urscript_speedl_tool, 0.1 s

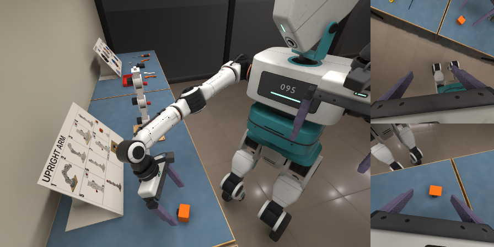R -48 586 318, 42 90 -6, -14 0 -99, 124. L 314 313 291, 0 100 0, -69 0 72, 128. Base. Camera 654, -2 62 79, 100 3 0

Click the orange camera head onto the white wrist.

speedl(in_tool([0.011, 0.025, 0.104, 0.02, 0.00, -0.04]), a=5) # right
rq_move(7) # right
speedl(in_tool([0.000, 0.000, 0.000, 0.00, 0.00, 0.00]), a=5) # left
rq_move(0) # left
set_base([0.000, 0.000, 0.00])
